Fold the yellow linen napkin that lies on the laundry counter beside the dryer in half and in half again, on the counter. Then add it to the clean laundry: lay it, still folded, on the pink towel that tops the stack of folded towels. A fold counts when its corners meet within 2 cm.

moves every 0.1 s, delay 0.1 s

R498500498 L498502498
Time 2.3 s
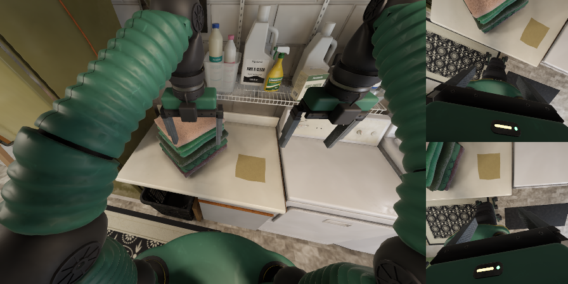C549 R559578310500600501600500497110e542547242 L486580315501600500600499497110e449548251 E502549

B501498494
B503492480
B506485463
B509480449
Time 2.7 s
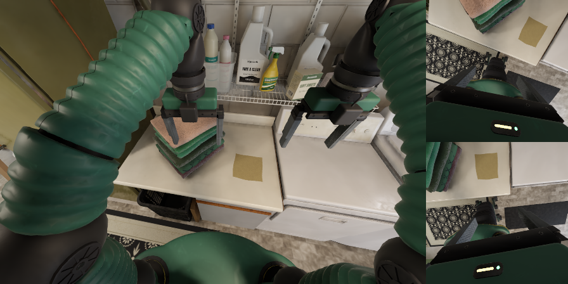C549 R560577310501600501600499498110e546547243 L487580315501600500600499497110e453548253 E502549

B510477441
B510477441
B508480449
B506486463
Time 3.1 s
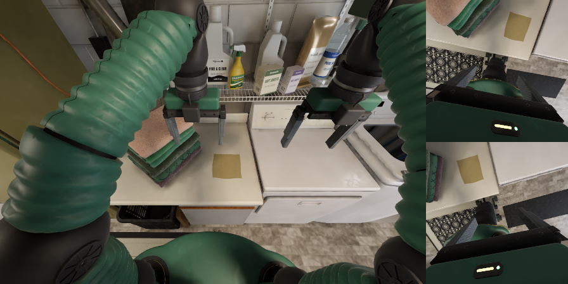C549 R560578310499600500600501497110e541547241 L486580315500600500600500497110e448548251 E502549

B503494482
hold
hold
L490502500
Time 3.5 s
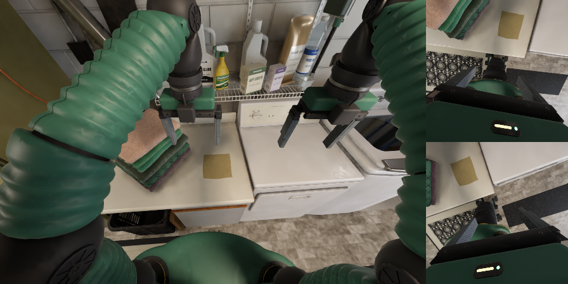C549 R558577310500600501600500498110e541547242 L484580315500600500600500497110e448548252 E502549

hold
hold
hold
hold
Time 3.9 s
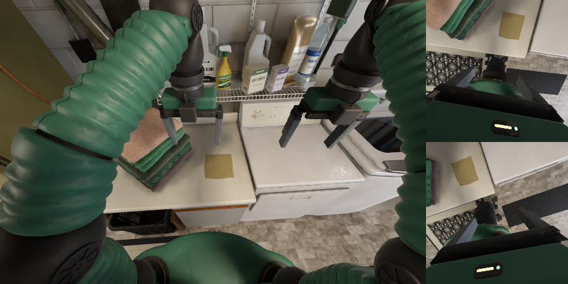C549 R559578310500600500600500497110e543547242 L486580315500600500600500497110e450548252 E502549

hold
hold
hold
R492513507500493500460 L497514507500506500460
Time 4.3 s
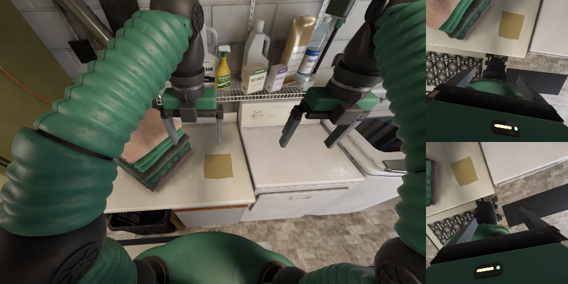C549 R559578310500600500600500497110e542547242 L485580315500600500600500497110e449548252 E502549

R489526517500486500460 L498527515500513500460
R486536525500484500460 L499537523500516500460
R484540530500484500469 L498542528500516500469
R482543532500483500500 L498544529500515500500
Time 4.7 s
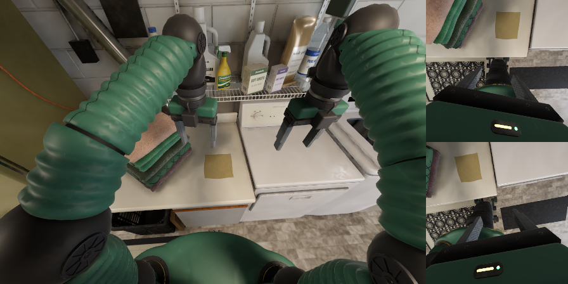C549 R554591319500600500598500519066e542547246 L486593324500600499597500477066e450549256 E502549

R482543531501483500500 L498543528501515500500
R482543530501483500500 L498543527501516500500
R482542530501483500500 L498543526501516499500
R482542530501483500500 L498543527501516499500
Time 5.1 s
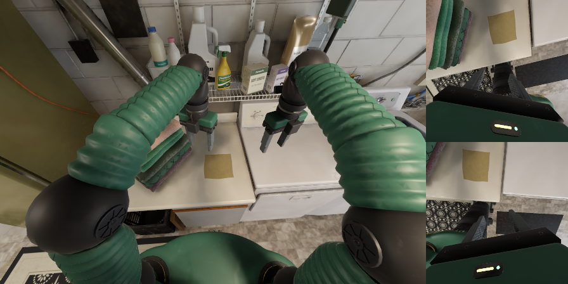C549 R548608332500600500591500542064e541549255 L486611335500600499590499456064e452552263 E502549

R482543531501483500500 L498543528501516500500
R482543531501483500500 L498543528501515500500
R483543531501483500500 L498543528501515500500
R483542531501483500500 L498543528501516499500
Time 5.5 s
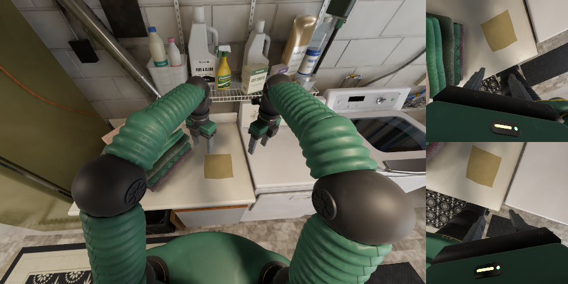C549 R541626345500600500578500563064e539554267 L486628347500600499578499437064e453557274 E502549

R483542531501483500500 L498543528501516499500
R482543531501483500500 L498543528501515500500
R482543531501483500500 L499543527501515500500
R483543531501483500500 L499543527501516500500
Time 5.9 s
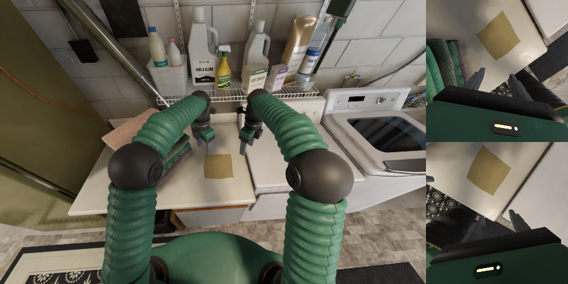C549 R534644358500600499560500580064e537563281 L486646359500600499562499421064e455566286 E502549

R483543530501483501500 L498544525501516499500
R484545528501484501500 L498546523501516499500
R486547525501484500500 L498547521501515499500
R487549522502483500500 L498547518501515500500
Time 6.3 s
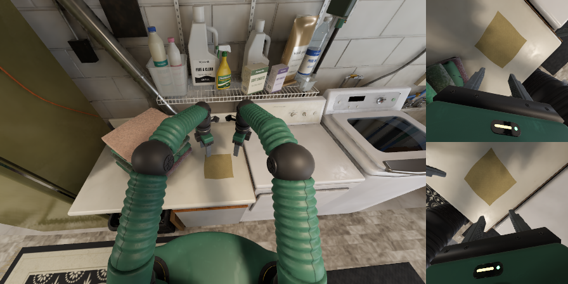C549 R528662369500600499539501592064e534576294 L485665369500600498542498409064e455578298 E502549

R489550520502483500500 L499548515502516500500
R491551516501483500500 L499549512502516500500
R492551513501483500500 L499549510501515499500
R494547509501483500500 L498545506501515499500
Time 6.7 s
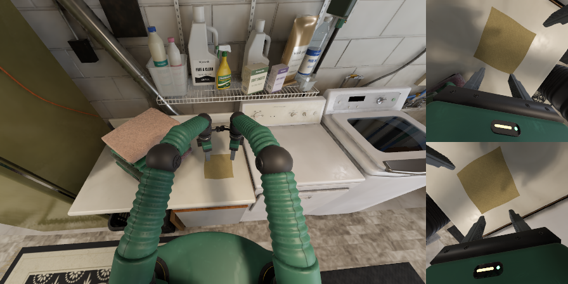C549 R524683376500600499515501599064e533590303 L485685375500600499521499402064e456591305 E502549

R496541505501484500500 L498539503501515500500
R498533502501488500500 L499530501501511500500
R499525501501493500500 L499523499501507500500
R499514500501497500500 L498513498
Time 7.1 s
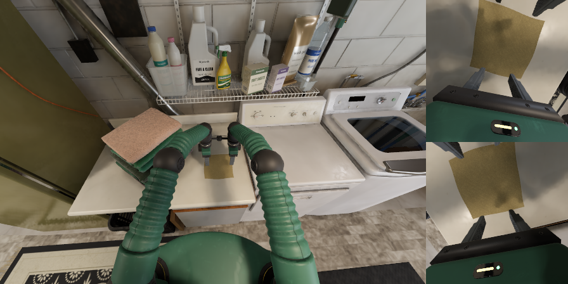C549 R524698378500600500497500600064e533599306 L485698376500600499504499400064e457600308 E502549

hold
hold
hold
hold
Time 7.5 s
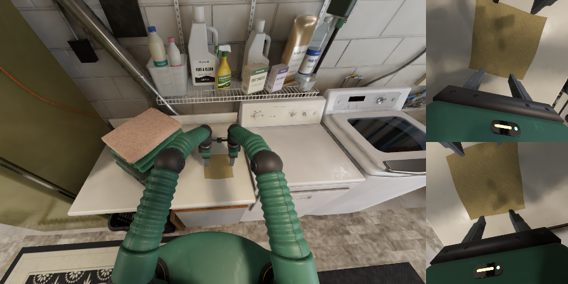C549 R524699378500600500497500600064e533599307 L485699376500600499504499400064e457600309 E502549

hold
hold
R498501499
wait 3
R498509498 L498509498
R497517497 L498518497
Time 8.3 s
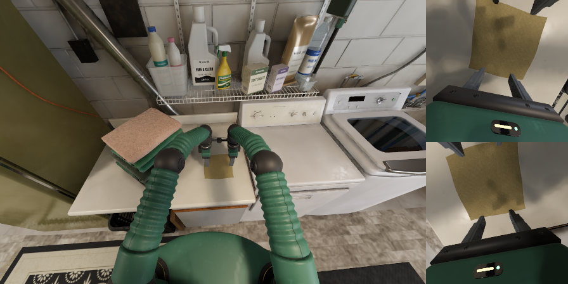C549 R523700378500600500497500600064e533600307 L485700376500600499504499400064e457600309 E502549

R497522497 L497522497
R498521498 L497520497501501499500
R498517499500500500500 L498517497
R499513498 L498513497
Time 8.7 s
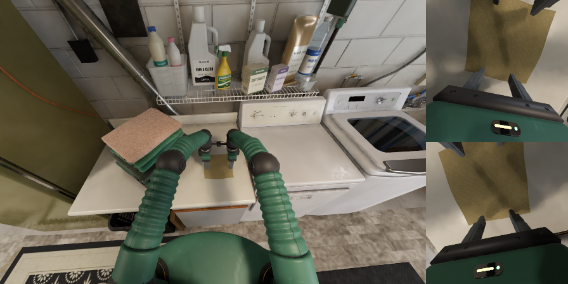C549 R523708377500600500497500600064e533604308 L485708376500600500503500400064e456604310 E502549

R499507499 L498507498
hold
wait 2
R499501499 L499501498
R499502499 L499502498
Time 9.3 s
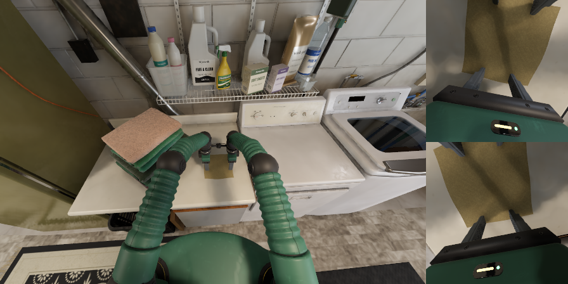C549 R523710377500600500497500600064e533605309 L485710376500600500503500400064e457605310 E502549

R499503499 L499503498
R499503499
R498504499 L498503498
R498504499 L498503498
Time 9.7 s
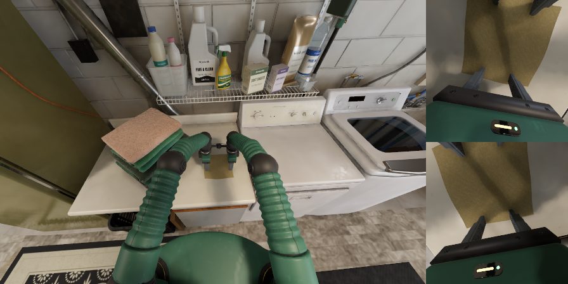C549 R523711377500600500497500600064e532606309 L485711376501600500503500400064e457606310 E502549

R499503500 L498504498
R499503499 L498504499
R499504499
hold
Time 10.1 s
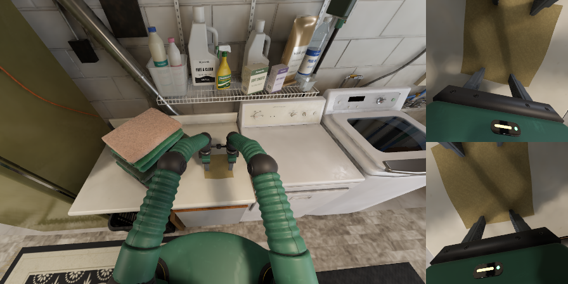C549 R523712377500600500497500600063e532607309 L485712376501600500503500400064e457607311 E502549

hold
R499504500500500500490 L498503499500500500490
R499504499500500500490 L498503499500500500490
R499504499500500500490 L498503499500500500490
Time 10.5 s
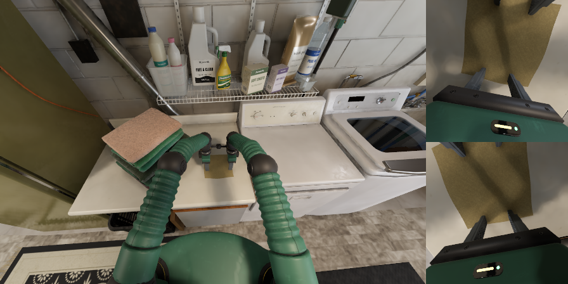C549 R523712378500600500497500600054e533607310 L485712376500600500503500400054e457607311 E502549

R499504499500500500490 L498503499500500500490
R499504499499500500490 L498503499500500500490
R499504499499500500490 L498503499500500500490
L498503499500500500490
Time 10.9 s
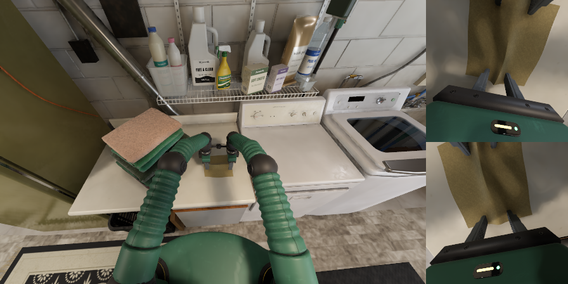C549 R523712378499600500497500600044e533607310 L485712376500600500503500400034e457607311 E502549

R499504499500500500490 L498503498500500500490
R499504499500500500490 L498503498500500500490
R499504499500500499490 L498503499500500500490
R499504499499500499490
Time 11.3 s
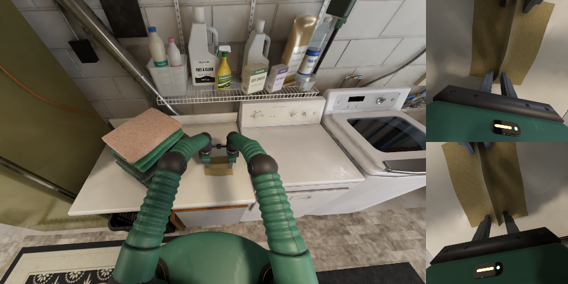C549 R523712378500600500497500600026e532607310 L485712376500600500503500400015e457607311 E502549

R499504499499500500490 L498503499500500500497
R499504500500500500490 L498503499500500500493
hold
L498503499500500500508
